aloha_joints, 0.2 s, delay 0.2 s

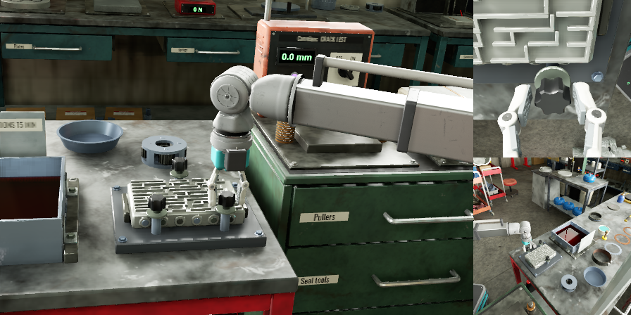R joints 76 155 144 0 -90 -124, 233 -758 63, 0 0 -100, -74 67 0, 37. Torso joints 658. Camera 1067 -254 549, -79 -47 -39, -53 84 8
[1.333, 0.155, 0.144, -0.002, -1.567, -2.163, 0.53, 0.658]

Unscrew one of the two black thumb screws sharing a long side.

[1.334, 0.154, 0.144, 0.002, -1.566, -1.707, 0.32, 0.658]
